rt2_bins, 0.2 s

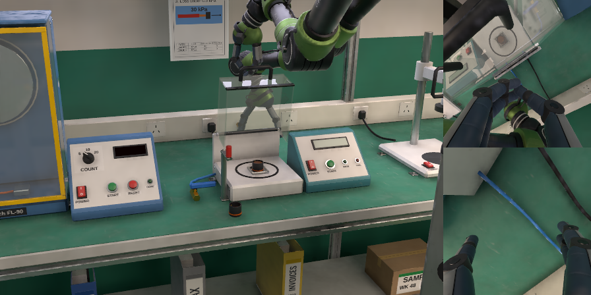R 569 -400 94, 0 0 -100, 100 0 0, 126, tips 0 -75 146, 12 74 147, -12 74 147. L 546 -248 324, 0 0 -100, 100 8 0, 0, tips 0 3 144, 12 -3 146, -12 -3 146. Camera -149 1103 636, 47 -81 -34, -87 -50 0

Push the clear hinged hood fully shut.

0 128 128 128 128 128 128 0 128 128 128 128 128 128 128 128 128 116 141 125 128 128 128 255 128 128 128 128 128 128 128 128 128
